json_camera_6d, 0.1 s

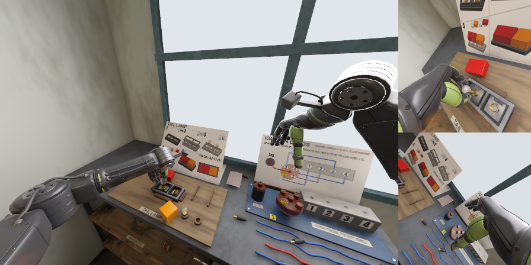R 257 58 400, 0 91 40, -1 -40 91, 96, tips 15 -12 123, 21 106 124, 4 106 125, -13 107 122, -28 104 102. L -179 232 653, 0 91 41, 59 33 -73, 16, tips 15 -31 124, 21 -62 125, 4 -62 125, -13 -56 122, -28 -58 109. Base. Camera 560, 0 -91 -41
{"right": {"position": [0.257, 0.058, 0.400], "rotation": [-1.000, 0.003, -0.010, -0.010, -0.405, 0.914], "gripper": 0.096, "thumb": [0.015, -0.012, 0.123], "index": [0.021, 0.106, 0.124], "middle": [0.004, 0.106, 0.125], "ring": [-0.013, 0.107, 0.122], "little": [-0.028, 0.104, 0.102]}, "left": {"position": [-0.179, 0.232, 0.653], "rotation": [0.805, -0.245, 0.541, 0.594, 0.330, -0.734], "gripper": 0.016, "thumb": [0.015, -0.031, 0.124], "index": [0.021, -0.062, 0.125], "middle": [0.004, -0.062, 0.125], "ring": [-0.013, -0.056, 0.122], "little": [-0.028, -0.058, 0.109]}, "base": [0.000, 0.000, 0.000]}

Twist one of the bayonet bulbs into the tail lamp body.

{"right": {"position": [0.257, 0.058, 0.400], "rotation": [-1.000, 0.003, -0.009, -0.010, -0.405, 0.914], "gripper": 0.096, "thumb": [0.015, -0.012, 0.123], "index": [0.021, 0.106, 0.124], "middle": [0.004, 0.106, 0.125], "ring": [-0.013, 0.107, 0.122], "little": [-0.028, 0.104, 0.102]}, "left": {"position": [-0.177, 0.241, 0.657], "rotation": [0.805, -0.245, 0.541, 0.594, 0.330, -0.734], "gripper": 0.001, "thumb": [0.018, -0.056, 0.115], "index": [0.020, -0.046, 0.120], "middle": [0.005, -0.053, 0.121], "ring": [-0.013, -0.056, 0.122], "little": [-0.028, -0.058, 0.109]}, "base": [0.000, 0.000, 0.000]}
